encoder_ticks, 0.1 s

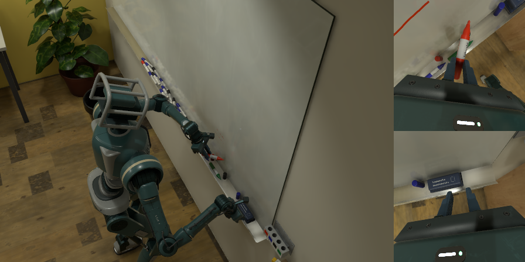R joints -3 44 11 114 42 -78 9, 456 -418 853, 56 -1 -83, 0 -100 0, 31. L joints 68 16 -77 104 -130 84 30, 463 -45 904, 38 -24 -89, -76 -63 -15, 18. Torso joints 374. Base. Camera -232 -1250 2519, 32 62 -72, 90 -44 2
2013,2550,2178,3342,2531,1160,2151,31,2817,2233,1173,3235,564,3002,2395,18,374,0,0,2048

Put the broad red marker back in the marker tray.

2012,2550,2178,3342,2532,1160,2150,31,2824,2141,1123,3115,563,2929,2248,0,374,0,0,2048
